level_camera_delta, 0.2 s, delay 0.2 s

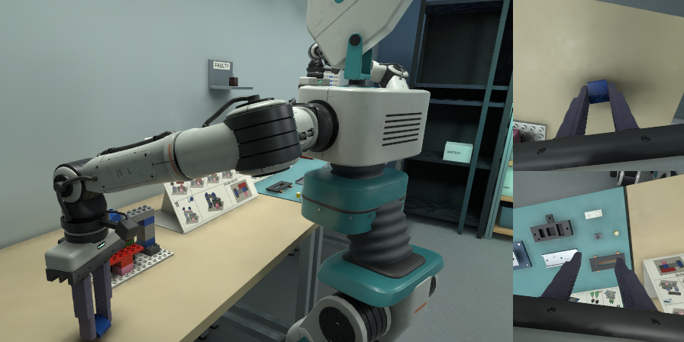R 220 145 1336, 0 100 0, -76 0 -65, 57. L -263 416 507, 0 100 0, -23 0 -97, 31. Base. Camera 438, 1 25 97, 100 -4 0

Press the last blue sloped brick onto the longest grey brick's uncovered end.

R500500500500500500500 L500409515500473501470 B500500500
